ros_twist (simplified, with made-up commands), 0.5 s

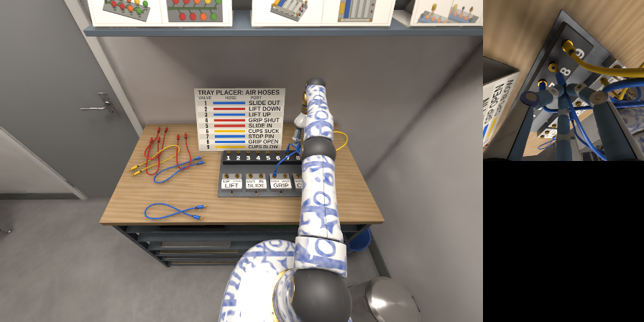R 637 -111 110, -28 7 -96, -96 -7 27, 5, tips 0 -8 148, 10 7 148, -9 5 148. Base. Head 0 50. Camera 17 151 734, 64 0 -77, 0 -100 0

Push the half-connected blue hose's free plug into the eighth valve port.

twist: {linear: {x: 0.000, y: 0.002, z: -0.002}, angular: {x: 0.00, y: 0.00, z: 0.00}}
gripper: {position: 0.003}
thumb: {thumb_x: 0.000, thumb_y: -0.015, thumb_z: -0.004}
index: {index_x: 0.000, index_y: 0.000, index_z: 0.000}
middle: {middle_x: 0.000, middle_y: 0.000, middle_z: 0.000}
cmd_vel: {linear: {x: 0.000, y: 0.000}, angular: {z: 0.000}}
head: {pan: 0.00, tilt: 0.00}
